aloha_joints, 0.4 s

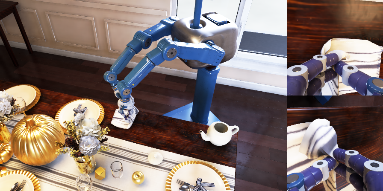R joints 101 -20 39 38 -74 -130, 595 87 98, -32 46 -83, -61 57 55, 0, tips 0 -7 146, 12 5 148, -12 6 148. L joints 117 -7 66 6 -49 138, 657 160 100, 1 -2 -100, 70 -71 2, 0, tips 0 7 146, 12 -3 148, -12 -4 147. Torso joints 704. Camera 1003 1125 1220, -32 -66 -68, -89 46 -2
[2.042, -0.127, 1.156, 0.096, -0.849, 2.405, 0.00, 0.000, 0.007, 0.146, 0.012, -0.003, 0.148, -0.012, -0.004, 0.147, 1.757, -0.356, 0.681, 0.656, -1.292, -2.274, 0.00, 0.000, -0.007, 0.146, 0.012, 0.005, 0.148, -0.012, 0.006, 0.148, 0.704]

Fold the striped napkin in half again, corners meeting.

[1.917, -0.186, 0.990, 0.057, -0.798, 2.496, 0.00, 0.000, -0.008, 0.138, 0.012, 0.010, 0.141, -0.012, 0.006, 0.142, 1.754, -0.339, 0.705, 0.531, -1.124, -2.281, 0.00, 0.000, 0.009, 0.139, 0.012, -0.007, 0.142, -0.012, -0.006, 0.142, 0.704]
